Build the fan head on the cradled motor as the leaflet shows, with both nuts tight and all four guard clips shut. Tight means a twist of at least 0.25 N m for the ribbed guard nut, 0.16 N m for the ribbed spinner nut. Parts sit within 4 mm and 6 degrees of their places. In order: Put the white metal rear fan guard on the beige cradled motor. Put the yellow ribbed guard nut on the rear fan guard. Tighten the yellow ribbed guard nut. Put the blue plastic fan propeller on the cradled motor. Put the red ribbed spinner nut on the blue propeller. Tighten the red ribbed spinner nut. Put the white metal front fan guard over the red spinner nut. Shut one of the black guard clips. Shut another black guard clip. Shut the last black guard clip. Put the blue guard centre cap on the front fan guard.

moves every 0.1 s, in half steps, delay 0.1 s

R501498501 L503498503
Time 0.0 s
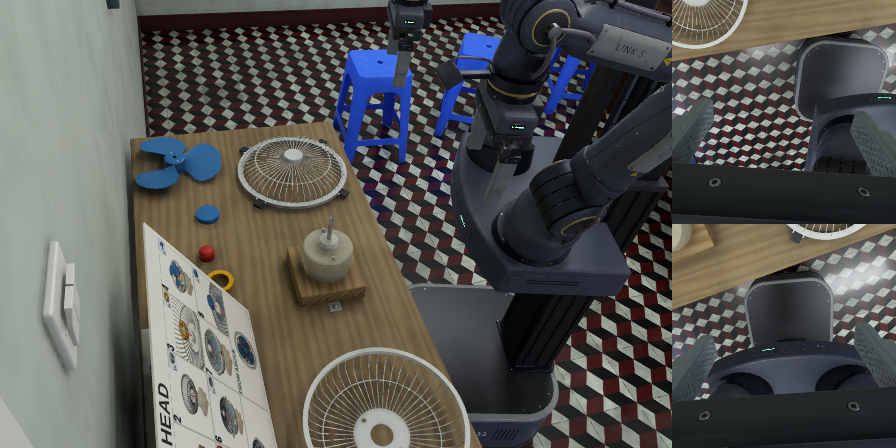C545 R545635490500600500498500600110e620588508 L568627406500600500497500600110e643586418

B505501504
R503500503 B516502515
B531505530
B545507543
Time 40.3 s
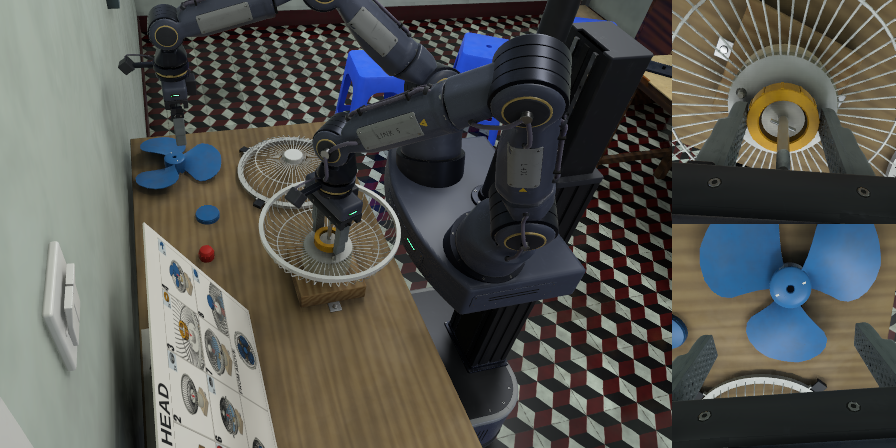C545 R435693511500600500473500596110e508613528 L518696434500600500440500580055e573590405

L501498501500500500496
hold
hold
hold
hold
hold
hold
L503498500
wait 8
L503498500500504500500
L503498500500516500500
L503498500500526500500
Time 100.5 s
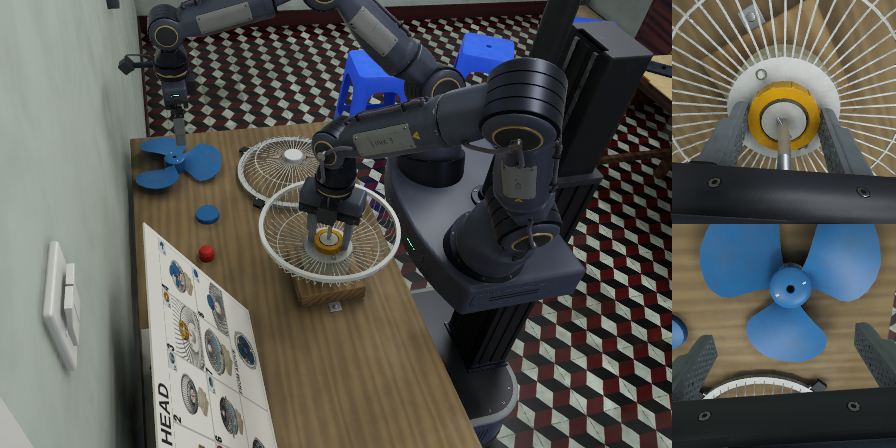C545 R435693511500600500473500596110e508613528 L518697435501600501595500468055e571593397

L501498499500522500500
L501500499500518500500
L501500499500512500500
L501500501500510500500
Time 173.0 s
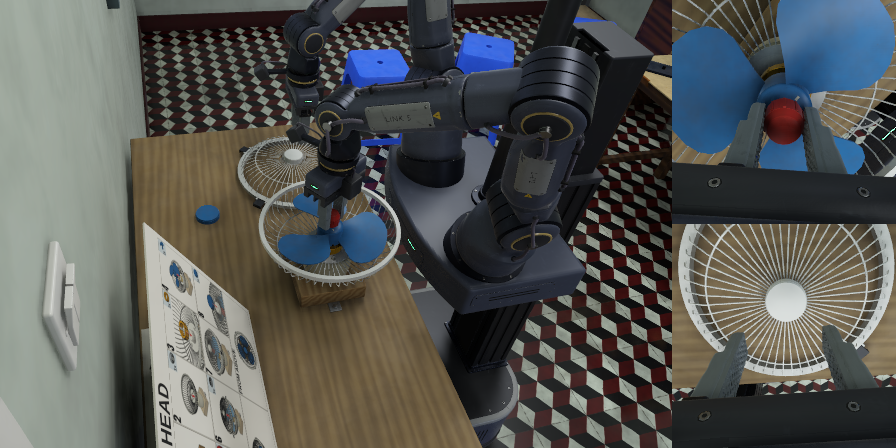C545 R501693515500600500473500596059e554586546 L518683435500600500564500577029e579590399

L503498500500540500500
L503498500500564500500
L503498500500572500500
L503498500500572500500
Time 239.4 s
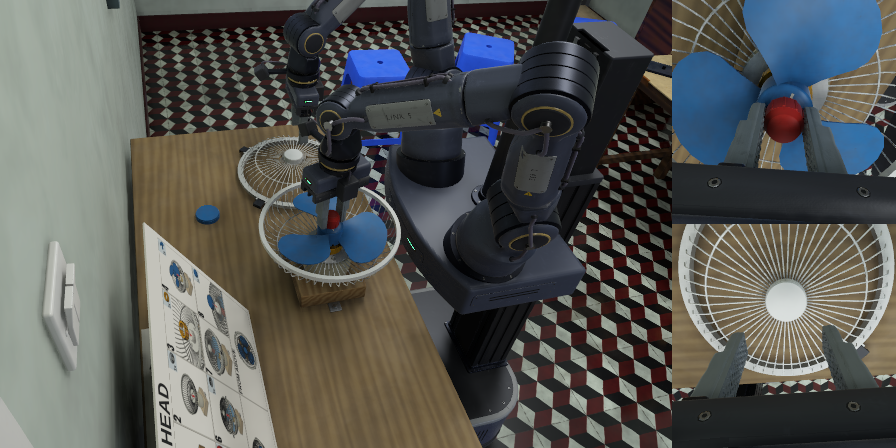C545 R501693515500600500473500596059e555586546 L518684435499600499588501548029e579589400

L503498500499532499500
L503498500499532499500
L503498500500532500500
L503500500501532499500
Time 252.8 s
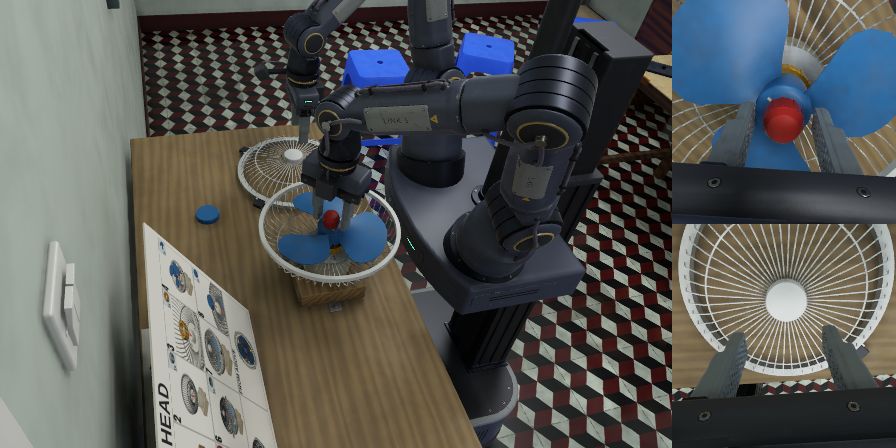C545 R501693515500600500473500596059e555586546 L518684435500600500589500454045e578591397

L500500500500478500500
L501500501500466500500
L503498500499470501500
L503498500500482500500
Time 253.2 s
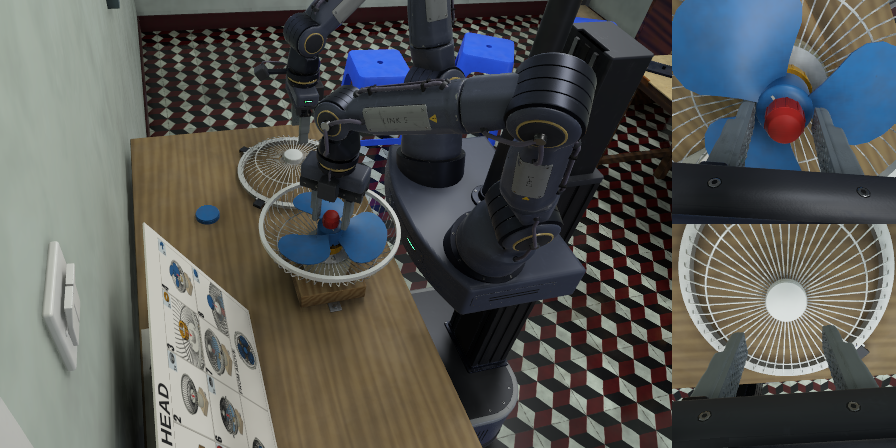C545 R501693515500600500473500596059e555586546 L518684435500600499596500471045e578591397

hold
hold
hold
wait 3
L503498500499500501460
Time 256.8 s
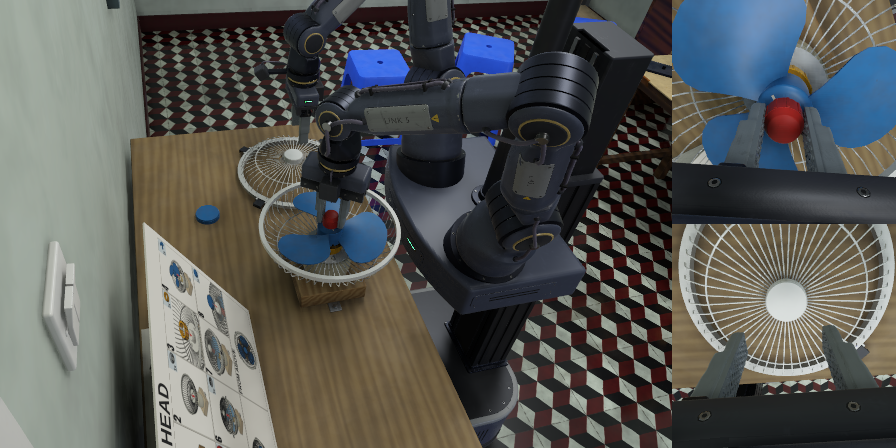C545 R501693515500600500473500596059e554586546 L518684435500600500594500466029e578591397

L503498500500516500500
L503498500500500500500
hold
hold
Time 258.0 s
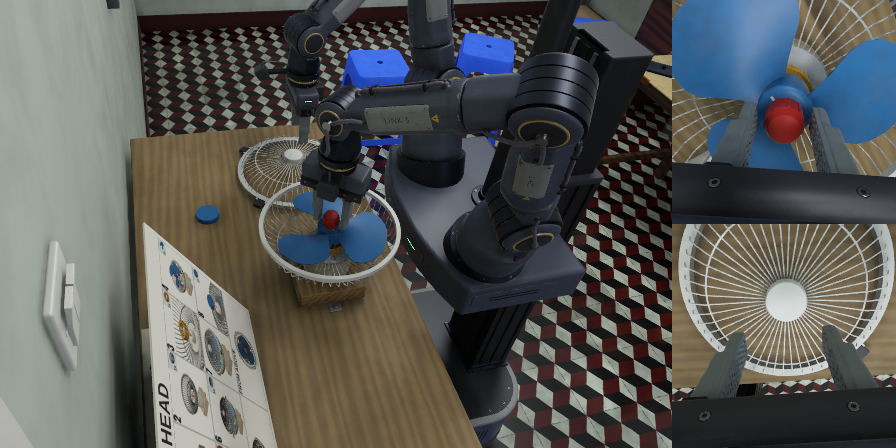C545 R501693515500600500473500596059e555586546 L518684435500600500593500463045e578591397

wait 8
L503500500500500500466
hold
hold
hold
hold
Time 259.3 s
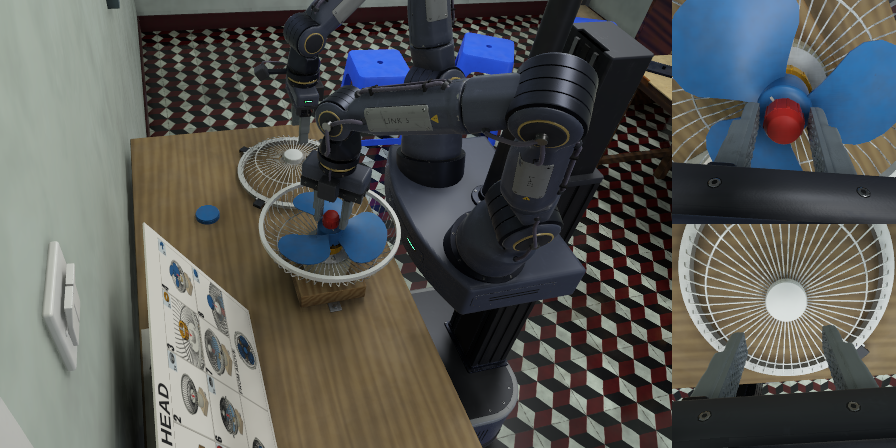C545 R501693515500600500473500596059e555586546 L518684435500600500593500463029e578591397

hold
hold
hold
hold
hold
hold
hold
L501498499
hold
hold
hold
hold
L501498499500502500500
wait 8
L503498500
L503498500500502500500
hold
hold
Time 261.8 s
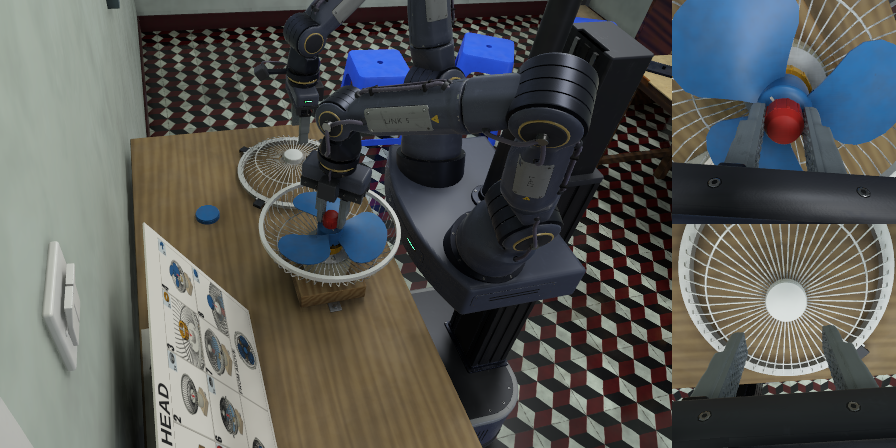C545 R501693515500600500473500596059e554586546 L518684435500600500593501463029e578591397

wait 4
L501498501500502500515
L501498501500502500511
hold
hold
hold
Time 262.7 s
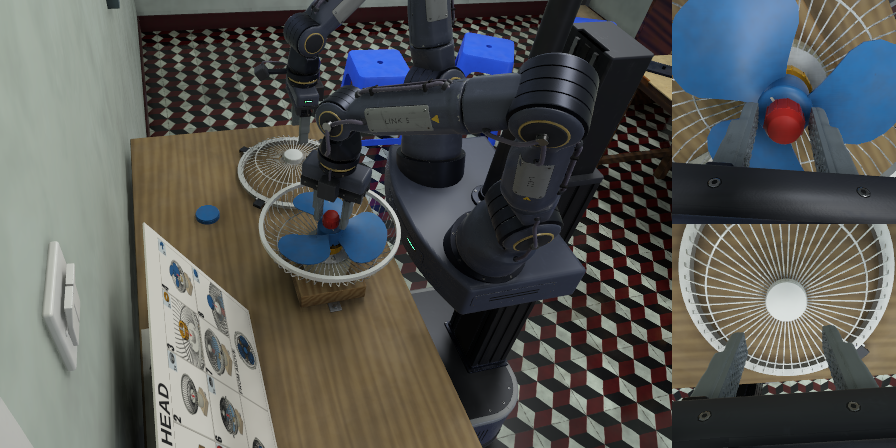C545 R501693515500600500473500596059e555586546 L518684435500600501592501462040e578591397

L501500499
L501496499
L501488499500498500500
L503470500499492501500
L503452500497488500500
L503444500499482499500
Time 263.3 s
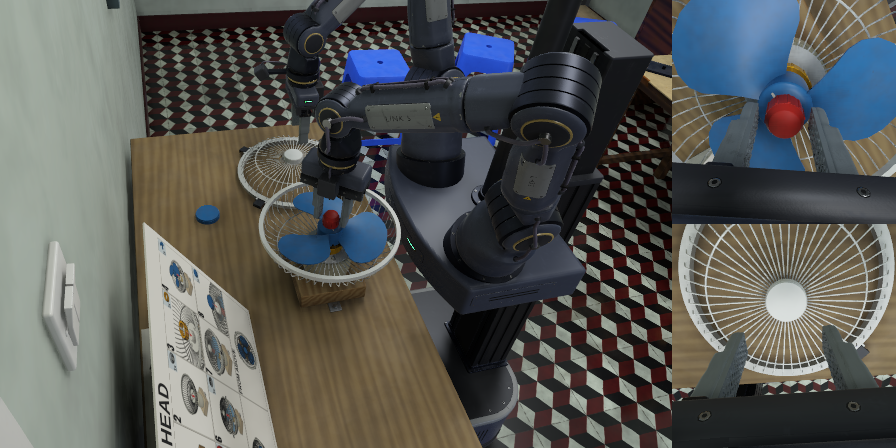C545 R501693515500600500473500596059e554586546 L518678435499600500594500467040e581590398

L501446499500476500500
L503456494500470500500
L506468489500468500500
L507476482500466500460
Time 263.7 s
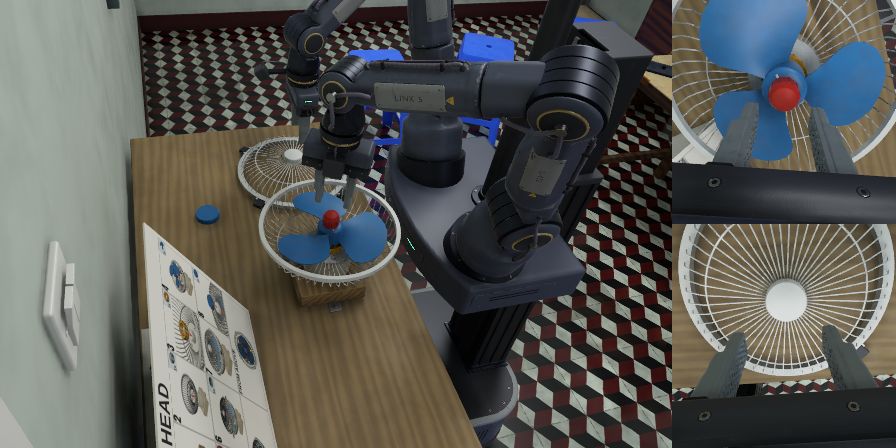C545 R501693515500600500473500596059e554586546 L518670434500600500599500483040e585588399

L508480475500464500500
L511482469500464500500
L511484463500464500500
L513486459500464500500
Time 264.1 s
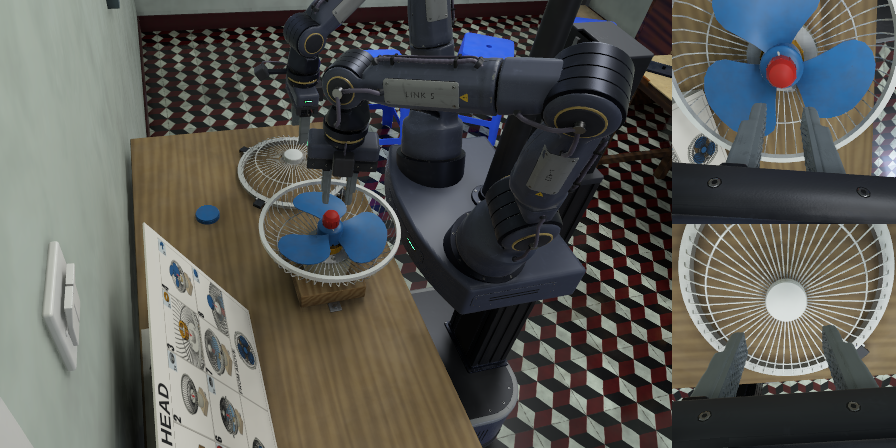C545 R501693515500600500473500596059e554586546 L520665427500600500599500512006e591587399

L513488459500466500500
L514488460500464500500
L514488460500464500500
L514492460500464500500
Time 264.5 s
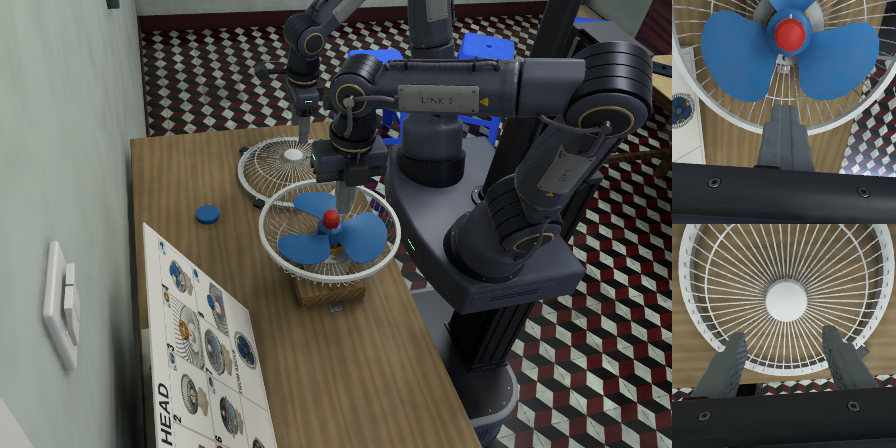C545 R501693515500600500473500596059e554586546 L523663419500600500593500537000e597587399

L514494463499464499500
L514494466499464499500
L514492466500466500500
L515492465500464500500
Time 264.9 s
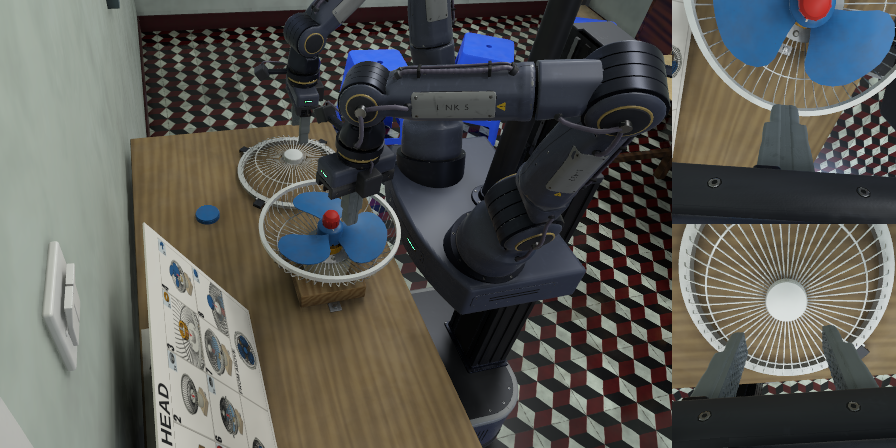C545 R501693515500600500473500596059e554586546 L525662412500600500582500557000e601586400

L515494467500464500500
L514494466500464500500
L514492466500464500500
L515492465500464500500
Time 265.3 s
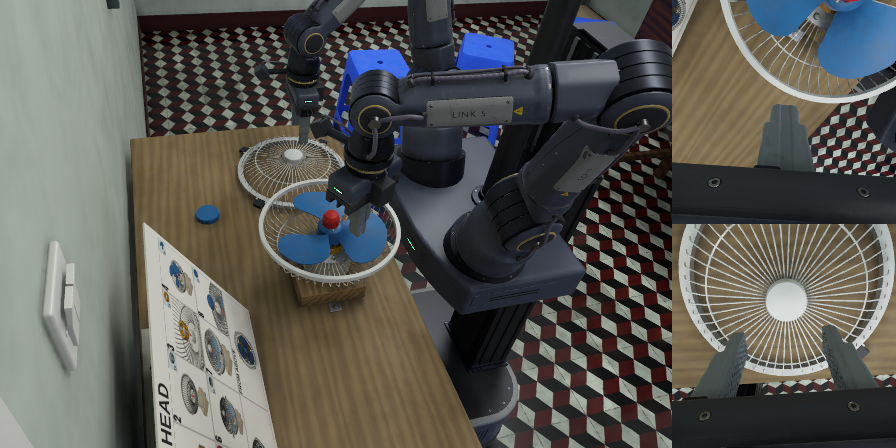C545 R501693515500600500473500596059e554586546 L527661405501600500565500576000e604586400

L517492463500466500500
L517494463500466500500
L515494465500466500500
L515494465499464499500
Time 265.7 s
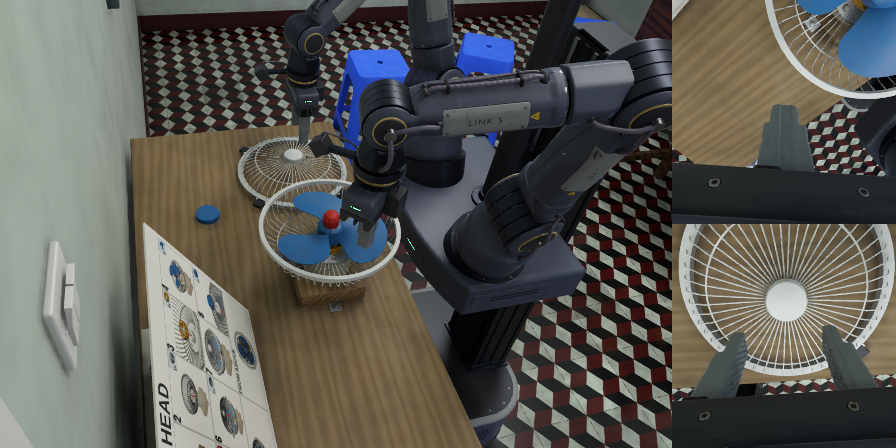C545 R501693515500600500473500596059e554586546 L531659396500600501540499592000e608586401

L517494466499464499500
L518496465499464501500
L517496463499464501500
L517496463500466500500
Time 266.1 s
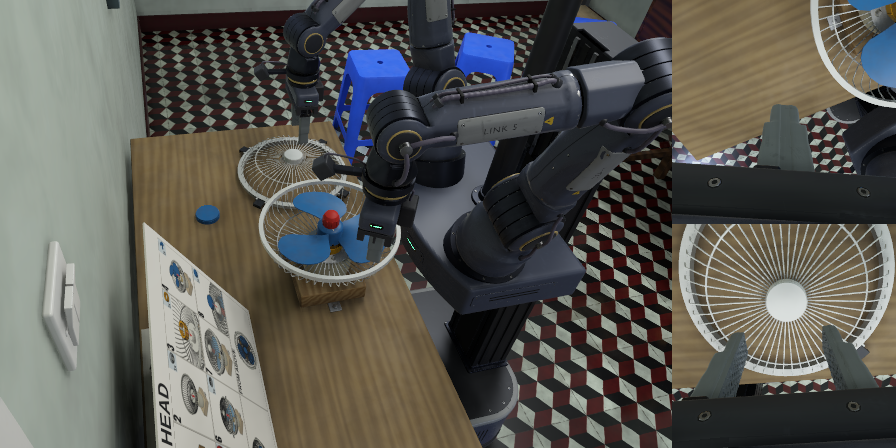C545 R501693515500600500473500596059e554586546 L534659389500600500515500599000e610586402

L517496463500464500500
L520496463500464500500
L521496462500464500500
L520498466500468500500
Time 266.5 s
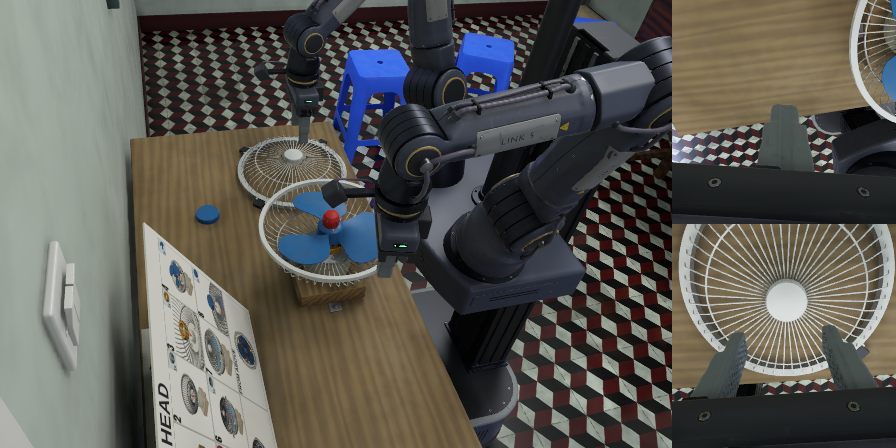C545 R501693515500600500473500596059e554586546 L537658382500600500493500600000e611586403

L515498473500474500500
L511498480500480500500
L510498487499488499500
L507498496497494500500
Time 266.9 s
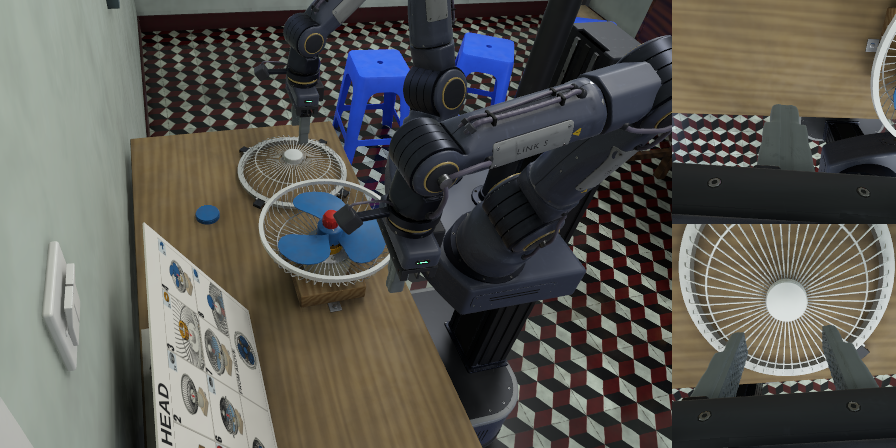C545 R501693515500600500473500596059e554586546 L540658376501600501474500597000e612586403

hold
L501498501500500500500
hold
hold
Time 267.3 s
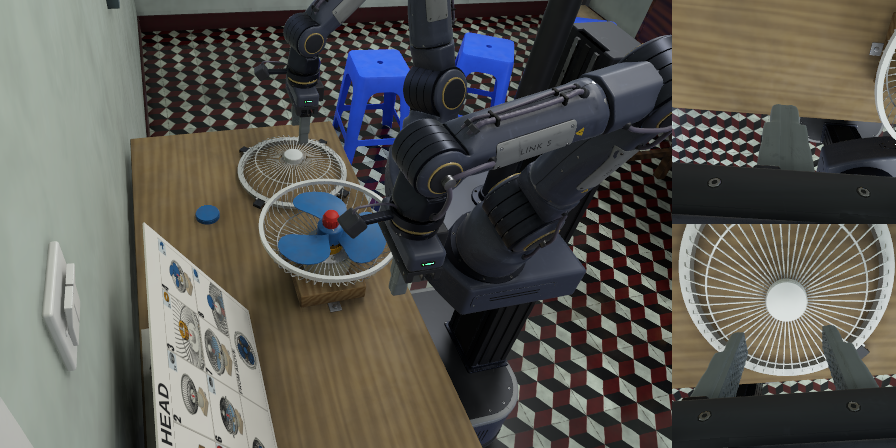C545 R501693515500600500473500596059e554586546 L540658376501600500473500596000e612586403

R500502500500500500503
R499508501
R496516501
R493524501500500500494
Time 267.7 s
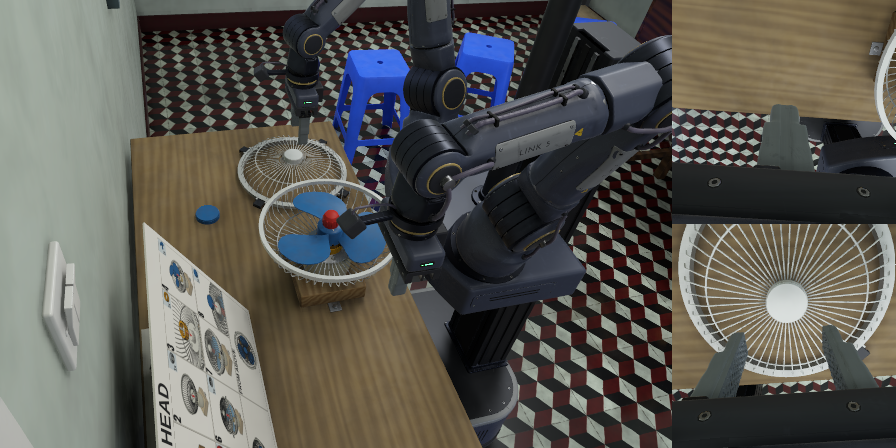C545 R501694515500600500473500596062e553586545 L540658376501600500474500596000e612586403

R492534500
R490540501500500500493
R493546501
R497546503
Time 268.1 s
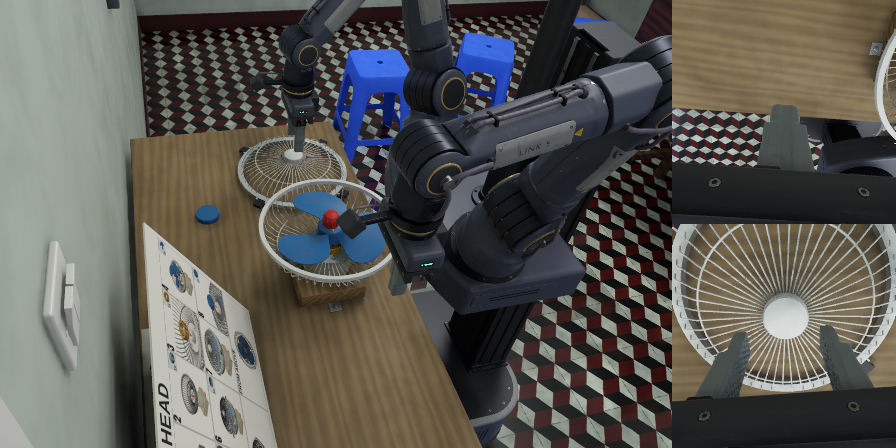C545 R498702515500600500473500596055e545587541 L540658376501600500474500596000e612586403

R500540503
R503532503
R503522500
R503512500
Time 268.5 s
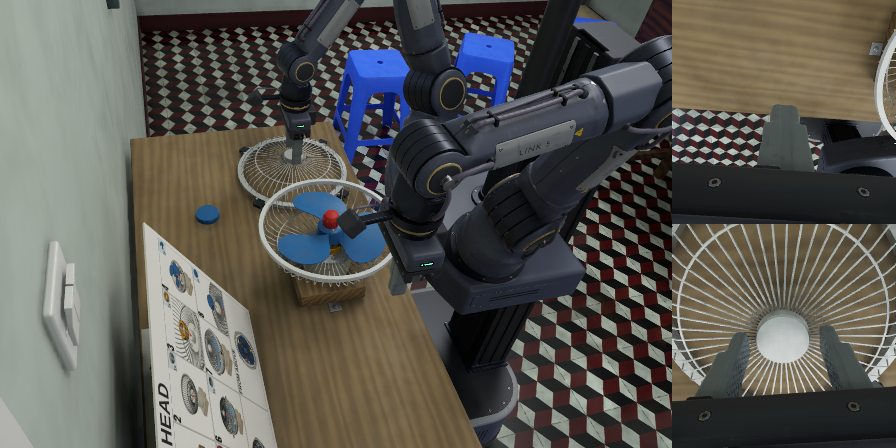C545 R498710515500600500473500596055e540589538 L540658376501600500474500596000e612586403

hold
R501500501
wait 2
R500500500
R499500499500500500467
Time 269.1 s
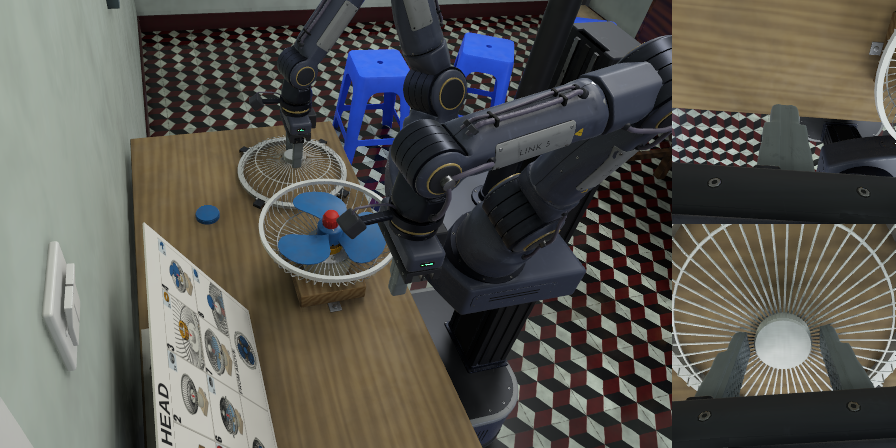C545 R498711515500600500473500596055e539589538 L540658376501600500474500596000e612586403

hold
hold
hold
hold
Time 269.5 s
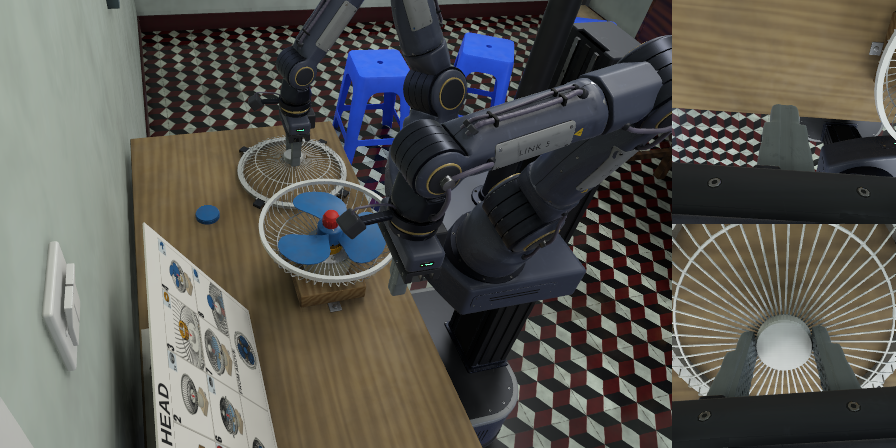C545 R498711515500600500473500596043e539590537 L540658376501600500474500596000e612586403

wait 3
R501494501
R501486501
R501470499
R501454499
R501434499
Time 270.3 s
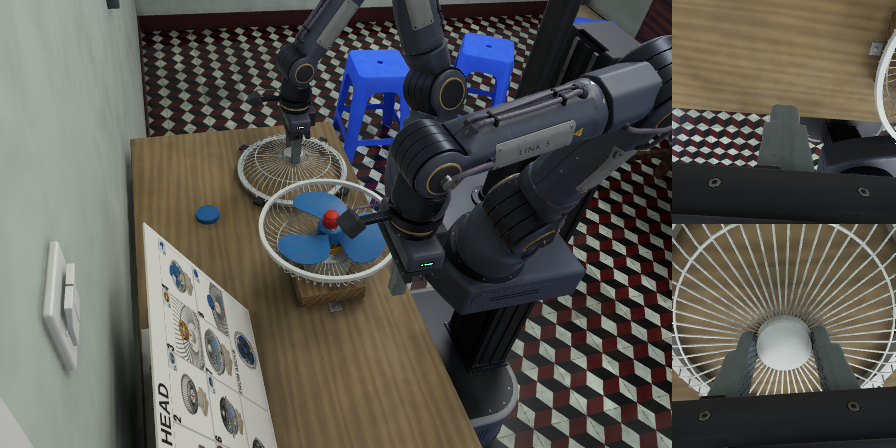C545 R498706514500600500473500596043e543588540 L540658376501600500474500596000e612586403

R503422500
R501418501
R501420501
R503418497
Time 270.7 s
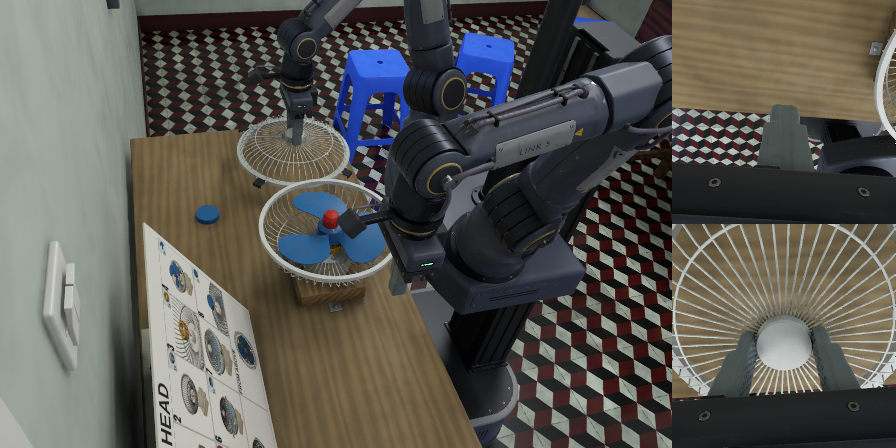C545 R498692514500600500473500596043e554586546 L540658376501600500474500596000e612586403

R506414491
R508412483
R510414473
R511430466
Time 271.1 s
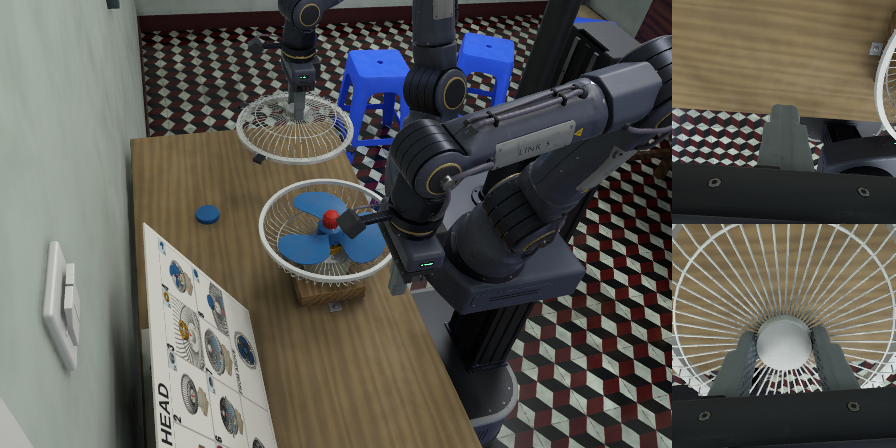C545 R499672511500600500473500596043e561585550 L540658376501600500474500596000e612586403

R511448463
R513468459
R514482452
R515488442
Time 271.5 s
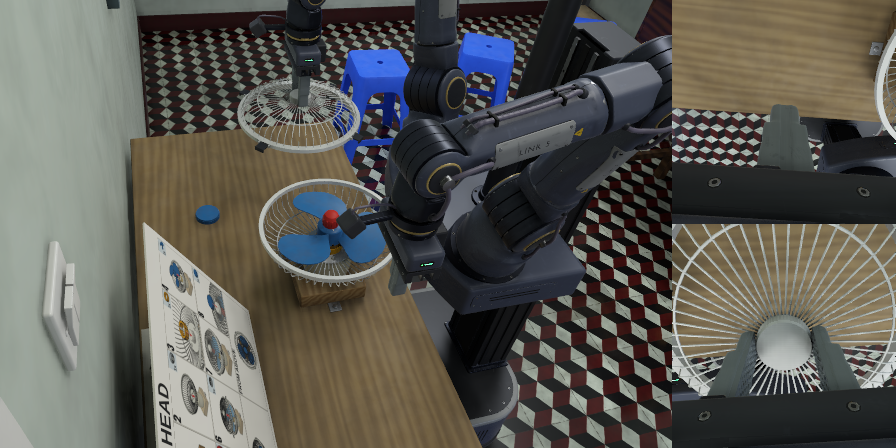C545 R501664504500600500473500596043e561585549 L540658376501600500474500596000e612586403

R517488435
R520490429
R521492425500500500500
R520492424
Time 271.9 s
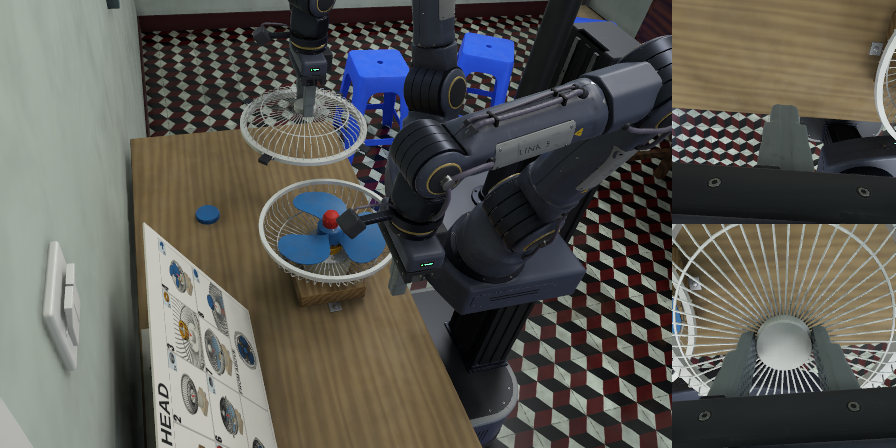C545 R504662490500600500473500596043e557584543 L540658376501600500474500596000e612586403

R521490419
R522492415
R522494415
R524494411
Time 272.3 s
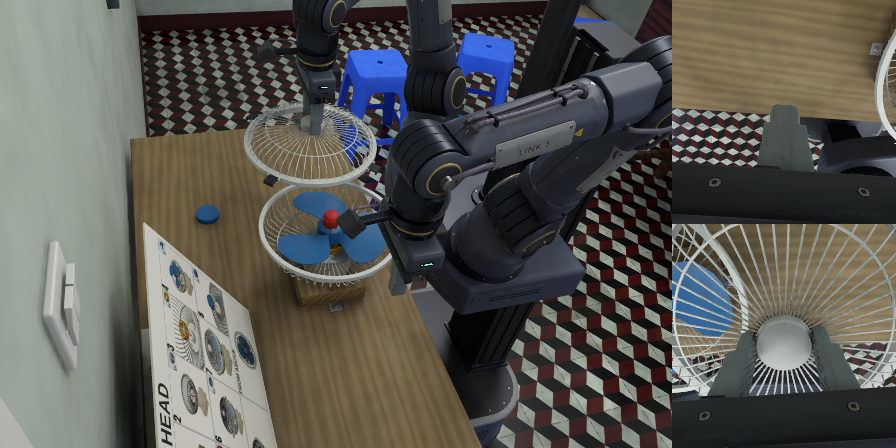C545 R509661470500600501473499596043e551584533 L540658376501600500474500596000e612586403

R525494412
R527496414
R525500415
R522504418
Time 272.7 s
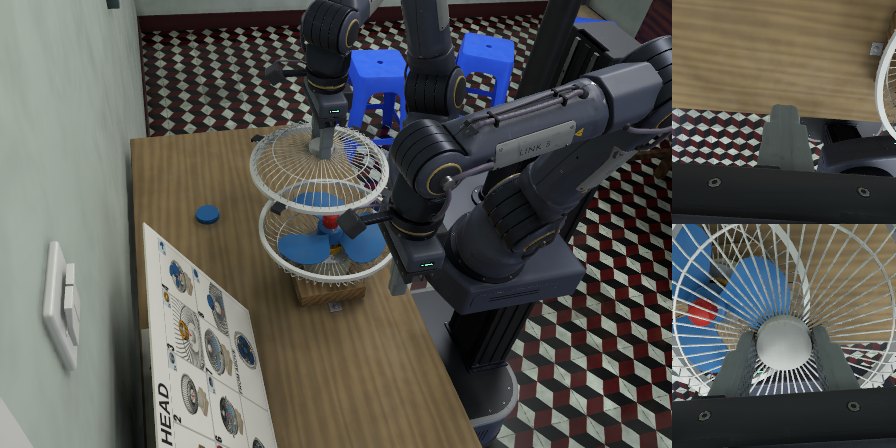C545 R513660453500600501473499596043e547586520 L540658375501600500474500596000e612586403

R522508421
R521514428
R520524441
R514532469
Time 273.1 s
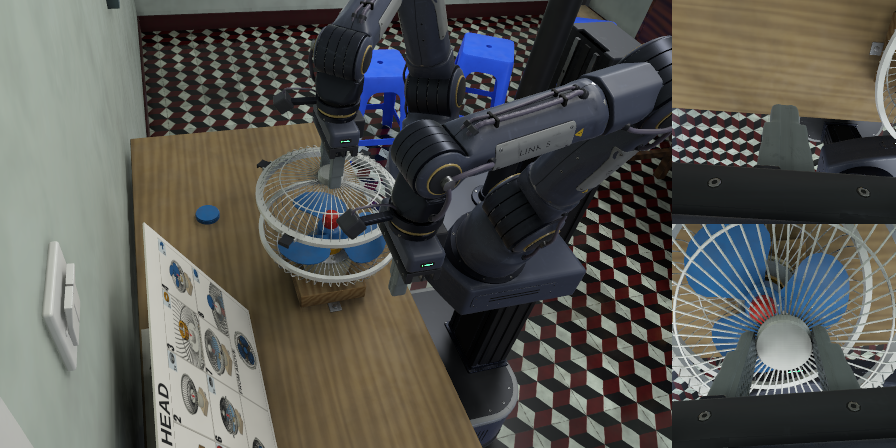C545 R517663437500600501473499596043e545589507 L540658375501600500474500596000e612586403

R507536493
R501532504
R499522504
R500510503
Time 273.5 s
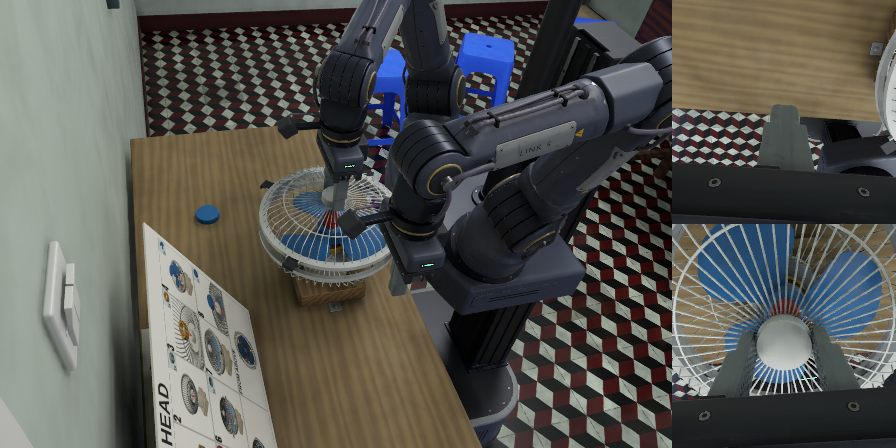C545 R518671434500600500473500596043e544590505 L540658375501600500474500596000e612586403

hold
hold
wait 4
R500498506
hold
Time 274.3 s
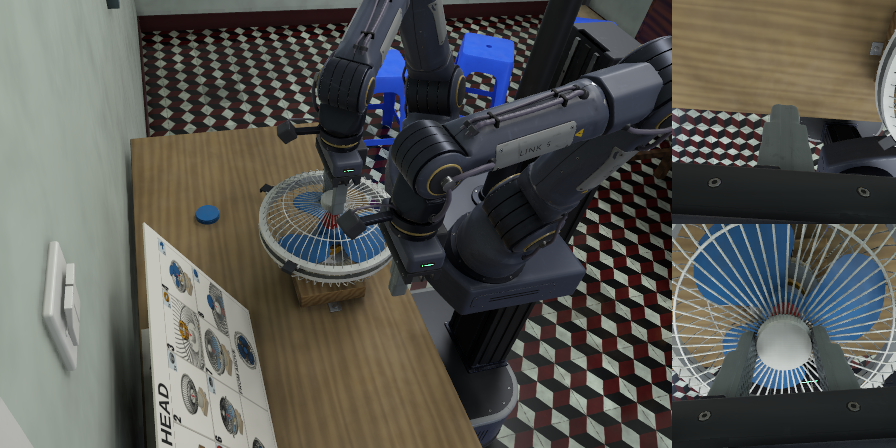C545 R518671434500600500473500596043e544590505 L540658375501600500474500596000e612586403

hold
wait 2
R503500500
R503502500
R503504500
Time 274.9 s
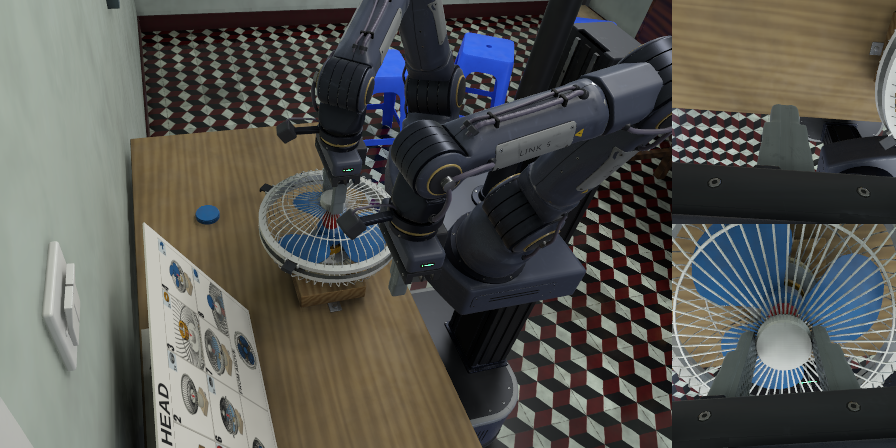C545 R518672435500600500473500596043e544590505 L540658375501600500474500596000e612586403

R501504501
R500506503
R501506504
R503506503
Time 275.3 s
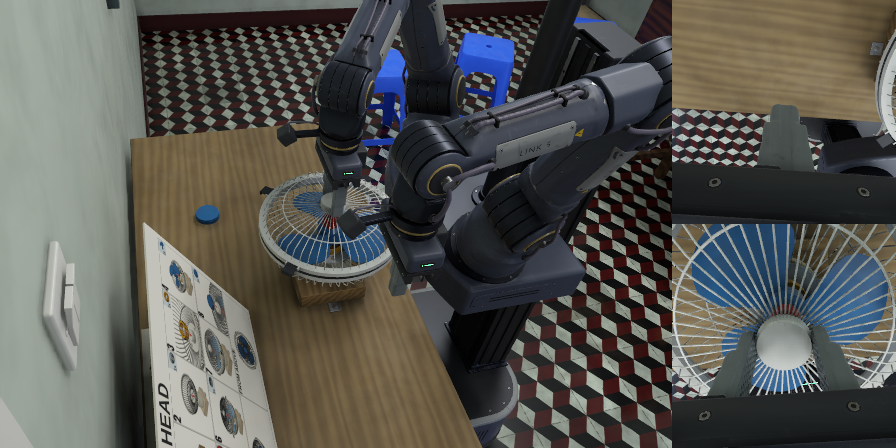C545 R518673434500600500473500596043e544590504 L540658375501600500474500596000e612586403

R501506501
R501506501
R500504503
R501506504
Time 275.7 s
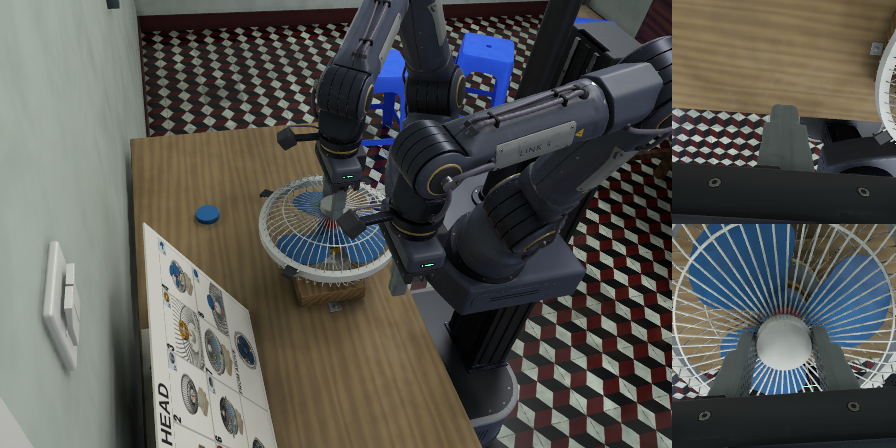C545 R518674434500600500473500596043e544590504 L540658375501600500474500596000e612586403

R501498504
hold
hold
R501498501
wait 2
L494498506500502500500
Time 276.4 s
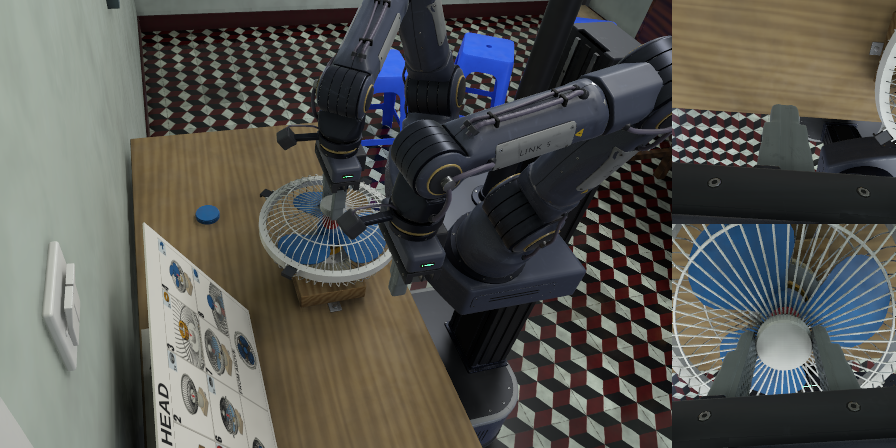C545 R518674434500600500473500596043e544590504 L540658375501600500474500596000e612586403

L486498509503506500500
L473498516504510499500
L462500521506516500500
L449506528508522500500
